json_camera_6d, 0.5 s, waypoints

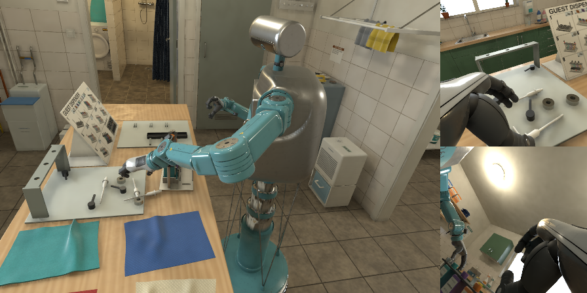R -64 -174 1377, -54 67 -51, -13 -66 -74, 22, tips 17 21 106, 17 72 108, 6 44 74. L -304 99 1011, -22 48 85, 97 1 24, 61, tips 15 -9 124, 24 -85 125, 7 -85 126. Base. Camera 740, 8 -87 -49
{"right": {"position": [-0.064, -0.174, 1.377], "rotation": [0.832, 0.331, -0.446, -0.131, -0.664, -0.736], "gripper": 0.022, "thumb": [0.017, 0.021, 0.106], "index": [0.017, 0.072, 0.108], "middle": [0.006, 0.044, 0.074]}, "left": {"position": [-0.304, 0.099, 1.011], "rotation": [-0.110, -0.875, 0.472, 0.970, 0.009, 0.244], "gripper": 0.061, "thumb": [0.015, -0.009, 0.124], "index": [0.024, -0.085, 0.125], "middle": [0.007, -0.085, 0.126]}, "base": [0.000, 0.000, 0.000]}

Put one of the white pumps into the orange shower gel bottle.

{"right": {"position": [-0.064, -0.174, 1.377], "rotation": [0.832, 0.330, -0.446, -0.131, -0.664, -0.736], "gripper": 0.022, "thumb": [0.017, 0.021, 0.106], "index": [0.017, 0.073, 0.108], "middle": [0.006, 0.044, 0.074]}, "left": {"position": [-0.307, 0.147, 1.006], "rotation": [-0.263, -0.893, 0.365, 0.922, -0.121, 0.368], "gripper": 0.070, "thumb": [0.015, -0.004, 0.124], "index": [0.024, -0.089, 0.125], "middle": [0.007, -0.090, 0.126]}, "base": [0.000, 0.000, 0.000]}
